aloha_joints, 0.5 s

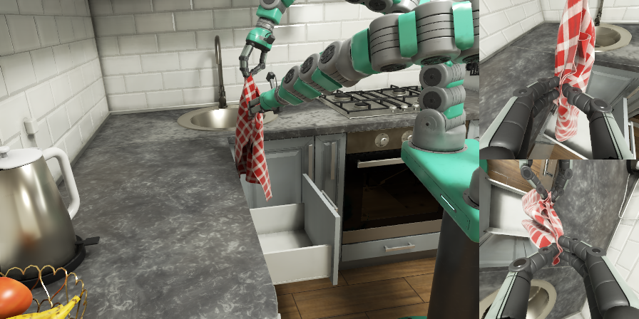R joints 50 4 -26 13 72 29 -52, 696 -192 1143, 36 24 -90, 76 49 44, 0, tips 0 -7 146, 12 5 147, -12 4 147. L joints -32 5 35 28 65 -3 -60, 674 -98 1035, 58 -67 -45, -80 -59 -15, 0, tips 0 11 146, 12 -6 148, -12 -7 148. Camera 598 1085 1324, 11 -93 -36, -99 -9 -6
[-0.556, 0.085, 0.617, 0.490, 1.126, -0.046, -1.046, 0.00, 0.000, 0.011, 0.146, 0.012, -0.006, 0.148, -0.012, -0.007, 0.148, 0.871, 0.066, -0.445, 0.231, 1.260, 0.506, -0.913, 0.00, 0.000, -0.007, 0.146, 0.012, 0.005, 0.147, -0.012, 0.004, 0.147]

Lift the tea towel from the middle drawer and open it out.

[-0.556, 0.085, 0.616, 0.490, 1.126, -0.046, -1.046, 0.00, 0.000, -0.004, 0.140, 0.012, 0.007, 0.142, -0.012, 0.004, 0.143, 0.871, 0.066, -0.445, 0.231, 1.260, 0.507, -0.912, 0.00, 0.000, 0.010, 0.137, 0.012, -0.008, 0.141, -0.012, -0.009, 0.141]
